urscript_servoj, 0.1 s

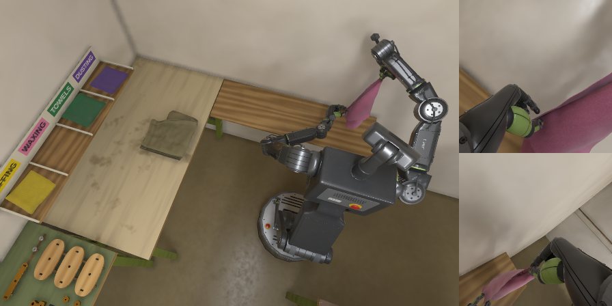R joints 125 -1 -104 53 87 -116 106, 553 -69 481, 2 -5 -100, 42 -91 6, 0, tips 14 43 124, 17 52 126, 6 45 63, -10 43 56, -22 42 51. L joints 30 26 -59 104 147 41 -22, 550 -10 190, 52 -84 -14, -85 -53 0, 2, tips 15 -34 124, 16 -58 125, 6 -44 74, -10 -40 66, -21 -39 60. Torso joints 475. Base. Camera -449 373 1429, 40 12 -91, 30 -95 0
servoj([2.1746, -0.0246, -1.8108, 0.9259, 1.5167, -2.0216, 1.8520]) # right
rq_move(255) # right
set_thumb([0.014, 0.043, 0.124]) # right
set_index([0.017, 0.052, 0.126]) # right
set_middle([0.006, 0.045, 0.063]) # right
set_ring([-0.010, 0.043, 0.056]) # right
set_little([-0.022, 0.042, 0.051]) # right
servoj([0.5238, 0.4614, -1.0349, 1.8142, 2.5586, 0.7071, -0.3896]) # left
rq_move(250) # left
set_thumb([0.015, -0.034, 0.124]) # left
set_index([0.016, -0.058, 0.125]) # left
set_middle([0.006, -0.044, 0.074]) # left
set_ring([-0.010, -0.040, 0.066]) # left
set_little([-0.021, -0.039, 0.060]) # left
set_torso([0.475])
set_base([0.000, 0.000, 0.0000])

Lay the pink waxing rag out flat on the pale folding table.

set_thumb([0.016, 0.054, 0.121]) # right
set_index([0.018, 0.041, 0.122]) # right
servoj([0.5234, 0.4586, -1.0361, 1.8135, 2.5569, 0.7084, -0.3904]) # left
rq_move(254) # left
set_thumb([0.015, -0.037, 0.124]) # left
set_index([0.016, -0.054, 0.125]) # left
